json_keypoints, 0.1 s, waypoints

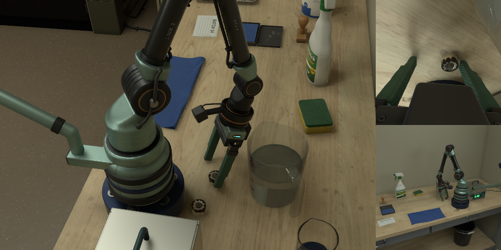R 92 -135 20, -20 29 -94, -90 -43 6, 77. Camera -598 -287 825, 70 21 -69, 22 -97 -7
{"arm": {"points": [115.9, -168.8, 132.9, 136.3, -113.8, 17.5, 48.3, -155.3, 23.3]}}

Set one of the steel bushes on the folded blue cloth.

{"arm": {"points": [115.7, -168.7, 133.4, 118.3, -122.1, 19.2, 66.4, -146.5, 22.4]}}
